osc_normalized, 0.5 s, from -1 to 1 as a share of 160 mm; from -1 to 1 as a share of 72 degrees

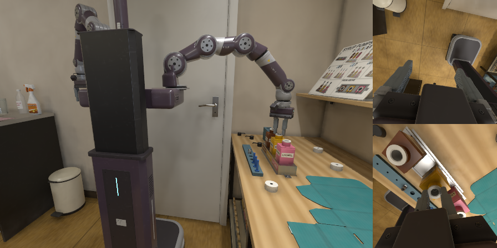R 134 -694 157, 0 0 -100, -50 -87 0, 27. L 198 442 299, 0 0 -100, 0 -100 0, 94. Base. Camera -763 -400 394, 95 19 -23, 19 -98 -1

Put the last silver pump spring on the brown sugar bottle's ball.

[0.093, 0.239, 0.067, 0.001, 0.000, -0.094, 0.43, 0.000, -0.003, 0.001, 0.000, 0.000, 0.000, -1.00, 0.000, 0.000, 0.000]
